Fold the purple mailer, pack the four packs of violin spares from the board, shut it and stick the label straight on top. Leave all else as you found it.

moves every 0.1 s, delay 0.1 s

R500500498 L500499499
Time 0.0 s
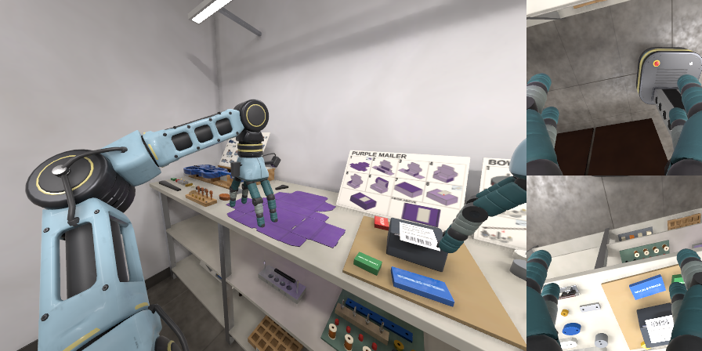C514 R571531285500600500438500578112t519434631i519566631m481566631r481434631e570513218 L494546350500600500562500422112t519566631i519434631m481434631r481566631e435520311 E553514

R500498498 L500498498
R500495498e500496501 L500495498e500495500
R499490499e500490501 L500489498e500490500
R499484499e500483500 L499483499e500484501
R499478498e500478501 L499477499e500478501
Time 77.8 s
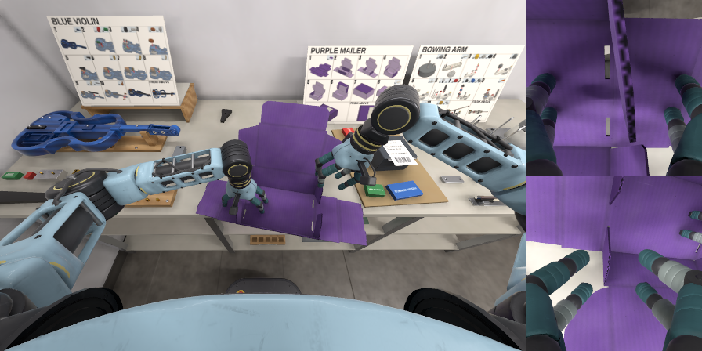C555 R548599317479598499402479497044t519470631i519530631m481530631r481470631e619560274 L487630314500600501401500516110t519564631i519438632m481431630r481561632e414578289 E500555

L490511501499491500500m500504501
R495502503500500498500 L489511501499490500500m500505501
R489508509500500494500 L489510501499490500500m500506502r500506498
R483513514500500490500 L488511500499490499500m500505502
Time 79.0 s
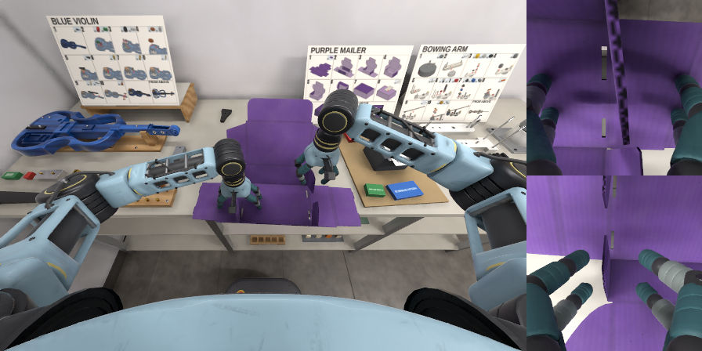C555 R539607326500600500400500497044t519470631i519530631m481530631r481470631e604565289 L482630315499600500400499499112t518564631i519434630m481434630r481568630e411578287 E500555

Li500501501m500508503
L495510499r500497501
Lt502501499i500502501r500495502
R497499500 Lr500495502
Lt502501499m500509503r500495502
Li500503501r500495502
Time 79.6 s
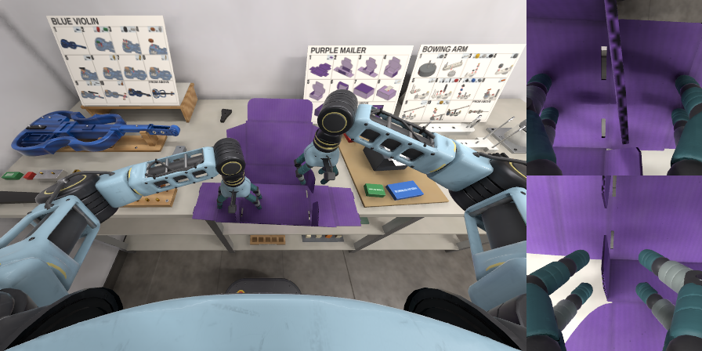C555 R539607326500600500400500497044t519470631i519530631m481530631r481470631e604565289 L482630315500600500400500499112t518564631i519434631m481434630r481568630e411578287 E500555

R498500500 Lm500510503r500494502
Lr500493502
Li500504501m500511503
Li500504502m500511504r500493503
R499502500t500503500i500497500m500497500r500504500 Lt502500501m500512504r500492503
R503514499i500495499m500495499r500505499 L496510499500497500500i500505502
R506529499t500504500i500496500m500496500r500504500 L496510499500496500500r500492503
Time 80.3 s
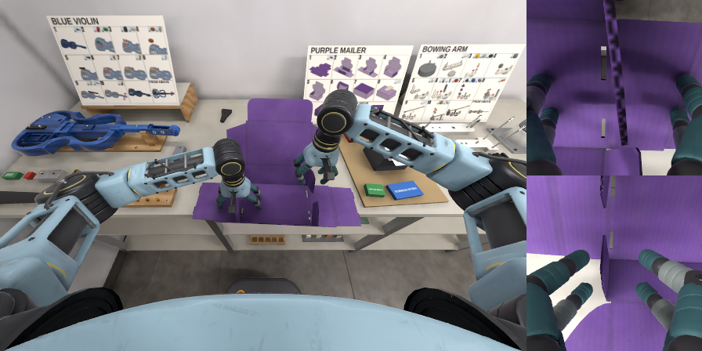C555 R539607326500600500400500497044t519470631i519530631m481530631r481470631e604565289 L482630315500600500400500499112t519565630i519434630m481434630r481567630e411578287 E500555

R506542499t500505500i500496500m500496500r500504500 L496510499500494500500m500512504r500491503
R503545499t500505500i500496501m500496501r500504501 L496510499500494500500i500505502
R501533499t500504500r500504500 Lt502499500i500506502m500513504
R499518499t500504499i500494499m500494499r500506499 Lr500491502
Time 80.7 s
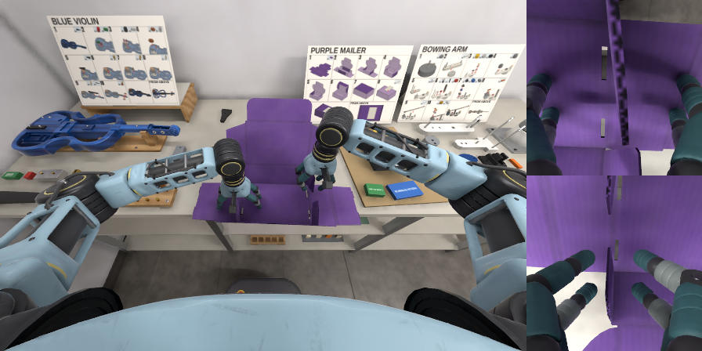C555 R541619326500600500400500497033t519476631i519525631m481525631r481475631e605569287 L482630315500600500400500496112t519565631i519435631m481435631r481566631e411578287 E500555

Rt500501500i500499500m500499500r500501500 L496510499500496500500t501498500
Rt500504499i500494498m500494498r500506498
Rt500503501i500496501m500496501r500503501 Lm500514504r500491503
R499500500t500504501r500504501 Lt501497501i500507502r500491503
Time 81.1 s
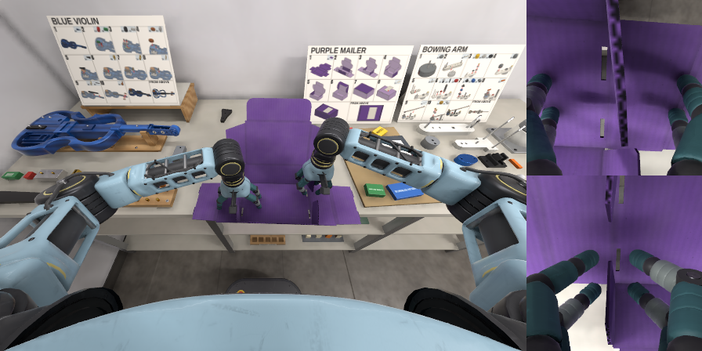C555 R541623325500600500400500497026t519479631i519521631m481521631r481479630e606570286 L482630315500600500400500495112t519565630i519435631m481435631r481565630e411579287 E500555

Rt500503501i500497501m500497501 L497510499
Rt500505500i500495500m500495500r500504500
Rt500503499i500495499m500495499r500504499 Lt501497502i500507503m500514504
Rt500508497i500489496m500489496r500511496 Lr500490504
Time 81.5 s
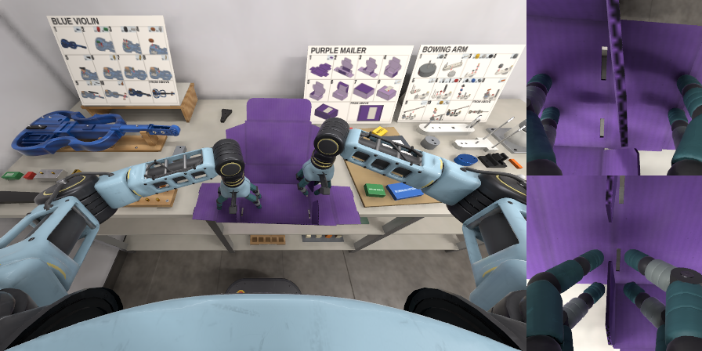C555 R541623325500600500400500497017t519484631i519516631m481516631r481483631e606570286 L482630315500600501400500495112t519565630i519435630m481435631r481565630e411579287 E500555

Rt500502499i500497499m500497499r500503499 Lt501496502i500508503m500515504
Rt500505499i500494498m500494498r500507498
Rt500501502i500499502m500499502r500501502
Rt500502502
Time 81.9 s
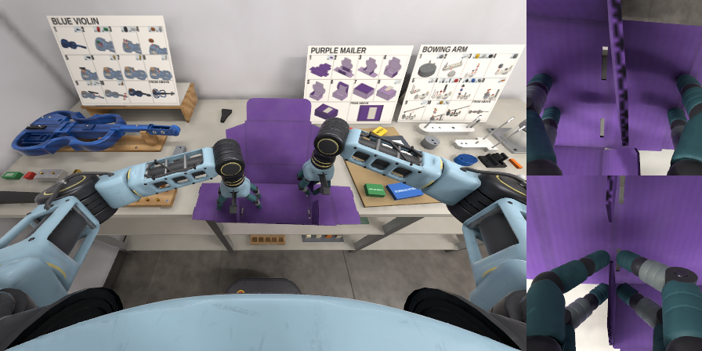C555 R541623325500600500400500497005t519489630i519510629m481510629r481489629e606570286 L482630315500600501400500495112t518565631i519435631m481436631r481564631e411579287 E500555

R498503497t500502501i500499502m500499502r500496502 Lt502495502
R497505494t500505500i500497501m500497501
R497508492t500505500i500496500m500495500
R498509492t500504498i500494497m500494497r500508497 Li500508503
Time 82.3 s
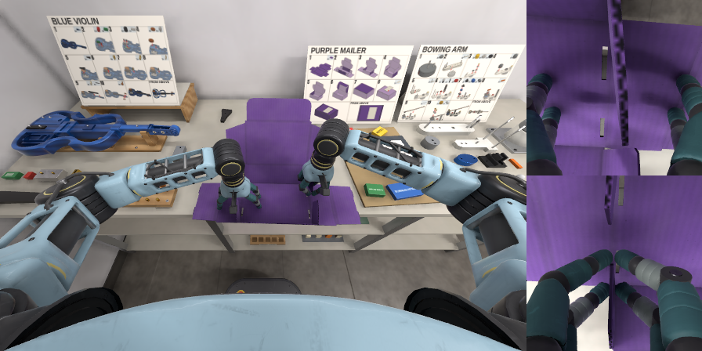C555 R541624325500600500400500497001t519491631i519508631m481508631r481489631e606571285 L482630315500600501400500495112t519565631i519435631m481436631r481564631e411579287 E500555

R498509493t500508496i500487494m500488494r500517494
R498509494t500512494i500481490m500484491r500522491 L497509499t501496501i500505502m500508502r500494502
L500501500499500500500t500494502i500510503m500510503r500491503
R498504498i500483491 L504491501499502500500t500489503i500517504m500517504r500484504
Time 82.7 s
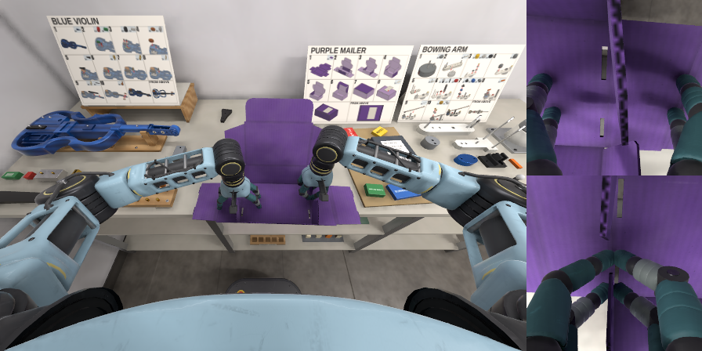C555 R541627322500600500400500497000t519494630i519506631m481505630r481491631e606572284 L482630315500600501400500495112t519565631i519435631m481436631r481564631e411579287 E500555

L504483501t500486504i500523505m500523505r500478505
L503477501500501500500i500520503m500519503r500481503
L501481500t500493501i500513501m500512501r500487501
Lt500495500i500507500m500507500r500492500
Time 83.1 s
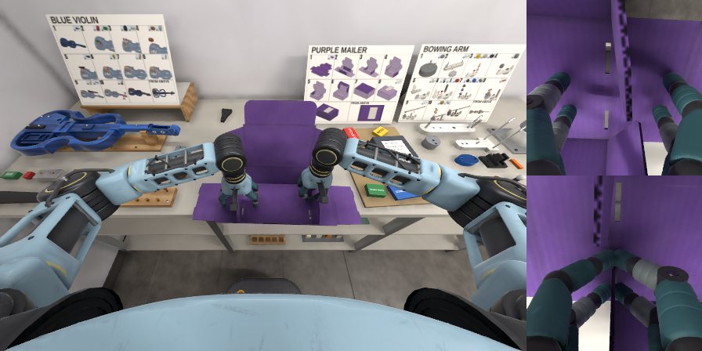C555 R541627321500600500400500497000t519495631i519506631m481505630r481491631e607572283 L484626315500600500400500497083t519552635i519454635m481455635r481547636e413577288 E500555

R500499499 L499503499t500507496i500485495m500484495r500515495
Lt500508497i500491497m500491497r500510497
Lt500500499i500501498m500501498r500499498
Lt500490501i500514500m500514500r500485500
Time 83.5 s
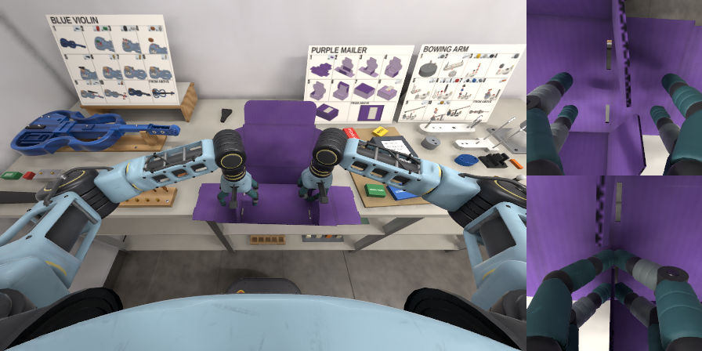C555 R541627321500600500400500497000t519495631i519506631m481505630r481491631e607572283 L484624315500600500400500497083t519552633i519453634m481453634r481547634e413577288 E500555

Lt500489501
Lt500507498i500486498m500486498r500514498
R500501499 L500498499
R501502499 L501495498i500482498
